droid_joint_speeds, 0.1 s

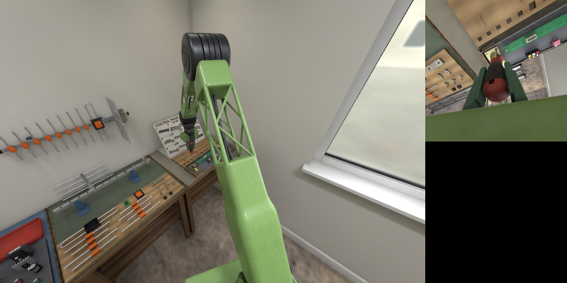R joints -7 37 104 0 39 -12, 829 92 158, 0 0 -100, 33 -94 0, 32. Torso joints 615. Base. Camera 25 170 760, 79 -23 -56, -28 -96 0

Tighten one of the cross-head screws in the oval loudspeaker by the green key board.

[0.00, 0.00, 0.00, 0.00, 0.01, 0.96, 1.00, 0.000, 0.000, 0.000, 0.00]
